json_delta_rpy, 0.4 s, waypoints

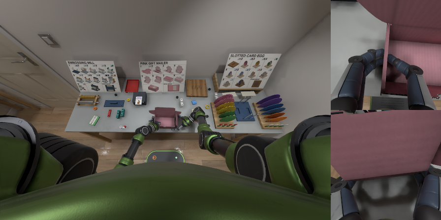R 417 -73 22, 11 87 -48, 99 -11 3, 103, tips 0 -62 145, 12 59 146, -12 59 148. L 423 93 26, 62 2 -78, -3 -100 -5, 2, tips 0 9 143, 12 -10 145, -12 -10 145. Base. Head 0 64. Camera 94 0 951, 43 0 -90, 0 -100 0

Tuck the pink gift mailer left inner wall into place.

{"right": {"position": {"x": -1.5, "y": 0.0, "z": -0.8}, "rotation": {"roll": 0.0, "pitch": 0.1, "yaw": 0.4}, "grip": 0.70, "thumb": {"thumb_x": 0.0, "thumb_y": 12.4, "thumb_z": 2.2}, "index": {"index_x": 0.0, "index_y": -7.4, "index_z": 1.8}, "middle": {"middle_x": 0.0, "middle_y": -12.9, "middle_z": 1.6}}, "left": {"position": {"x": 21.0, "y": -1.4, "z": -1.1}, "rotation": {"roll": -1.3, "pitch": -4.4, "yaw": 0.1}, "grip": 0.00, "thumb": {"thumb_x": 0.0, "thumb_y": -3.5, "thumb_z": -0.9}, "index": {"index_x": 0.0, "index_y": 2.5, "index_z": -0.2}, "middle": {"middle_x": 0.0, "middle_y": 2.1, "middle_z": -1.1}}, "head": {"pan": 0.1, "tilt": 0.0}}
